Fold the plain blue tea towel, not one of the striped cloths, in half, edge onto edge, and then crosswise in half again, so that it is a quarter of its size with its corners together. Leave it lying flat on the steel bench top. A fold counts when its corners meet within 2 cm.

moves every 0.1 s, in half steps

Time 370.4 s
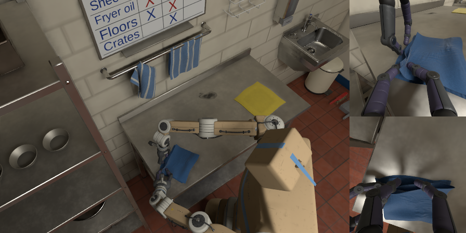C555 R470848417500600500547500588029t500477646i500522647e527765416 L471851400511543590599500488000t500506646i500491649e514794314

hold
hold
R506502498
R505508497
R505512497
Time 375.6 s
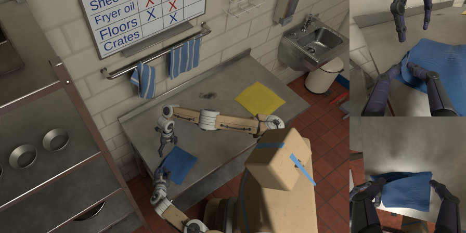C555 R476840429500599487571509570099t500442646i500557647e528754422 L468849401503543590600500496000t500506646i500491649e510793306

R532488529488530496500
R533490528488530496500
R535490527488532496500
R535492524488534496500
R533494521485534496500
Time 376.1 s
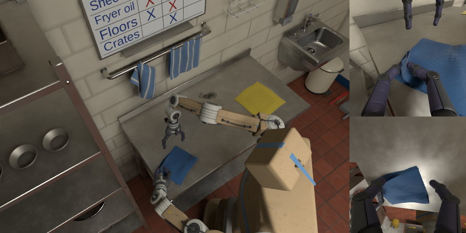C555 R484838437498597476589513545100t500442646i500558647e530749426 L468849402503543590600500496000t500506646i500491649e510793306

R532494519485534496500
R533496517485534496500
R532498512488534496500e509486525
R533500509488534496500
R530502506486534497500
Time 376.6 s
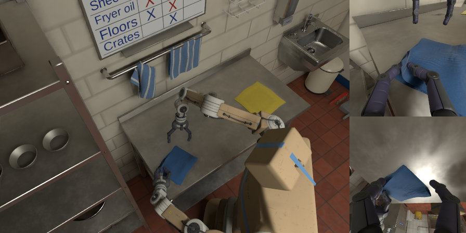C555 R492838441491593465598514513100t500442646i500558647e532745432 L468849402503543590600500496000t500506646i500491649e510793307

R529504504486534497500
R530504502485534496500
R529506497487532494500
R528506496488532496500
R527506494489530498500
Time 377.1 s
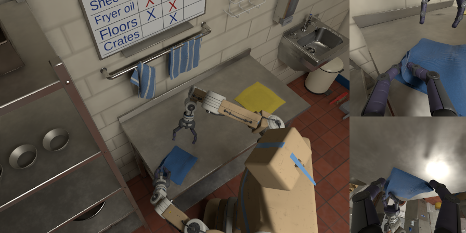C555 R499840441482588457597510480100t500442646i500558647e534743436 L468849402503543590600500496000t500506646i500491649e510793307

R528508491488530496500
R524510489488528496500
R523510487489526498500
R522508486489524498500
R521506484491524497500
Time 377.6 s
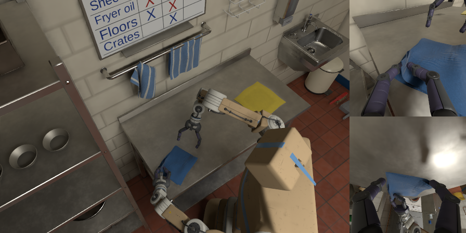C555 R504843439472584453589504455100t500442646i500558647e535743438 L468849402503543590600500496000t500506646i500491649e510793307

R519506485491522497500
R518506483492520498500
R512502489494512499500
hold
hold
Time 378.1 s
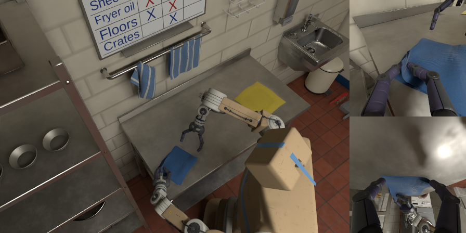C555 R507844437467582453582500443100t500442646i500558647e535743439 L468849402503543590600500496000t500506646i500491649e510793307

hold
hold
R501498497
R499496498
R499496498
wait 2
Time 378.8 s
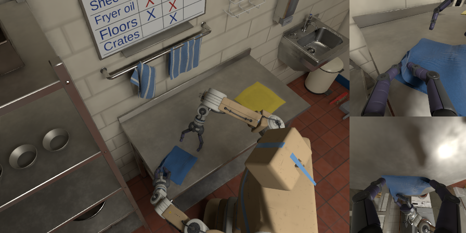C555 R507844437467582453582500443100t500442646i500558647e535743439 L468849402503543590600500496000t500506646i500491649e510793307

R501498494501502502500t500505500i500496500
R500500493501504502500t500513500i500488500
R499500491i500488500
R501500490i500488500
R501502490t500503500i500488500
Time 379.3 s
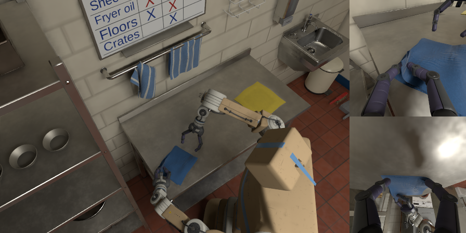C555 R506845435466582453581501442075t500454646i500546647e534743438 L468849402503543590600500496000t500506646i500491649e510793307

R498502489t500503500i500488500
R498502489t500505500i500489500
R499504488t500507500i500495500
R499504488t500511500i500496500e490514485
R498504489t500503499i500494499e488514479
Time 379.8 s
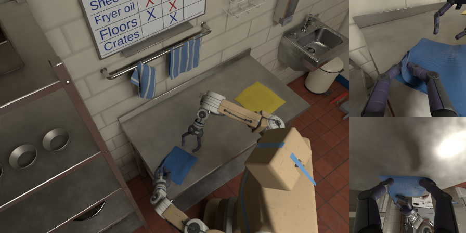C555 R505847433466582454581500442054t500463646i500533647e533745436 L468849402503543590600500496000t500506646i500491649e510793307

R497504488t500511498i500479495
R498504489t500504499i500495499
R499504491t500513498i500488497
R499504491t500499501i500511502
R498502494i500510502
